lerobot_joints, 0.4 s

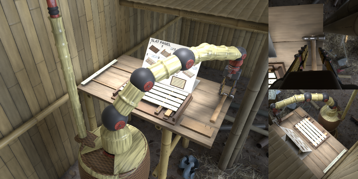R joints 29 42 25 38 0 75 -29, 714 -382 848, -1 1 -100, -1 -100 -1, 42. Torso joints 59. Base. Camera -522 -485 1713, 66 44 -61, 54 -84 -2
{"j1.pos": 29.4, "j2.pos": 42.1, "j3.pos": 25.4, "j4.pos": 38.5, "j5.pos": 0.4, "j6.pos": 74.5, "j7.pos": -29.0, "grip.pos": 32, "t1.pos": 59.5, "forward.pos": 0.0, "left.pos": 0.0, "turn_left.pos": 0.0}

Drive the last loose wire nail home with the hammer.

{"j1.pos": 29.3, "j2.pos": 43.0, "j3.pos": 24.5, "j4.pos": 37.5, "j5.pos": 0.5, "j6.pos": 75.3, "j7.pos": -28.5, "grip.pos": 32, "t1.pos": 59.4, "forward.pos": -0.2, "left.pos": 0.0, "turn_left.pos": 0.0}
